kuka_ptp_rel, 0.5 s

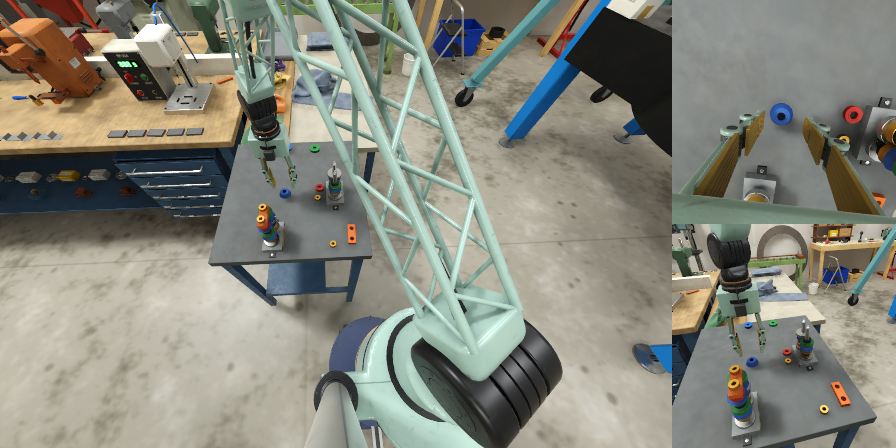R joints -31 48 104 -1 29 32, 691 396 82, 0 -1 -100, 0 -100 1, 70. Torso joints 260. Camera 48 207 793, 51 -3 -86, -5 -100 0

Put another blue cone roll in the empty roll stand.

PTP_REL {A1 -0.16, A2 0.80, A3 -0.24, A4 0.14, A5 -0.55, A6 0.03}
GRIP(66.2)
